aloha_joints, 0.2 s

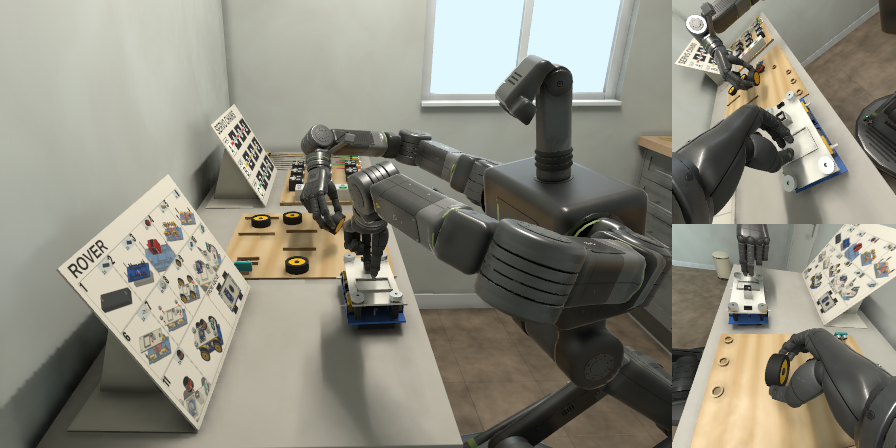R joints 115 79 -96 96 134 -81 -29, 414 -335 89, -35 25 -90, 58 81 0, 48, tips 15 16 124, 24 79 125, 6 79 125, -10 43 56, -22 42 51. L joints 120 30 -94 107 124 -57 -26, 401 -19 112, -1 1 -100, 12 99 1, 5, tips 15 -37 124, 24 -56 125, 6 -57 125, -10 -40 66, -22 -39 60. Torso joints 176. Base. Camera 641 809 551, -18 -91 -38, -98 20 0
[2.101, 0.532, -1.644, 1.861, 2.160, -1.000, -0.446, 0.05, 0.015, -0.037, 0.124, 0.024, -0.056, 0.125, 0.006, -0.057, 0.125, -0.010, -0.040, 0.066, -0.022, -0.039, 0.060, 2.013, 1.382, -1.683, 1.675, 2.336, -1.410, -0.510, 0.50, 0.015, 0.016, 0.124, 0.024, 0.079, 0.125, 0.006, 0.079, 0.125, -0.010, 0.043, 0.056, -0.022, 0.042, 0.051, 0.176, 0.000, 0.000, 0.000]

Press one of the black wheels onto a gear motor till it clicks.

[2.047, 0.527, -1.664, 1.878, 2.111, -0.958, -0.454, 0.05, 0.015, -0.036, 0.124, 0.024, -0.056, 0.125, 0.006, -0.057, 0.125, -0.010, -0.040, 0.066, -0.021, -0.039, 0.060, 1.960, 1.059, -1.769, 1.404, 2.552, -1.596, -0.662, 0.35, 0.018, 0.056, 0.111, 0.022, 0.058, 0.121, 0.006, 0.059, 0.120, -0.010, 0.043, 0.056, -0.021, 0.042, 0.051, 0.178, 0.000, 0.000, 0.000]
